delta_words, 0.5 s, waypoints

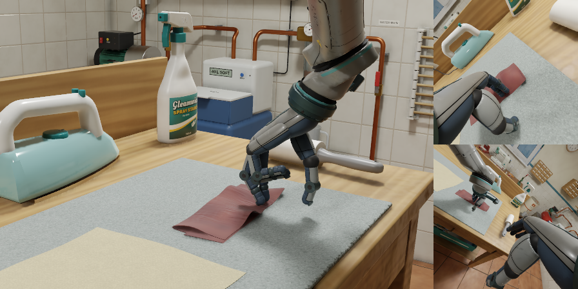R 399 78 764, 0 100 0, -78 0 62, 93, tips 15 -10 122, 21 103 119, 4 105 123, -13 105 119, -28 101 98. L 104 285 777, 15 98 -9, 86 -18 -48, 55, tips 15 -13 122, 24 -83 123, 7 -82 123, -9 -31 78, -18 -32 70. Camera 1197, 1 26 96, 100 -2 0

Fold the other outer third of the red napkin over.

R right 0 L left 2 up 28 away 2 open 1t500500500i500500500m500500500r500500499l500500501
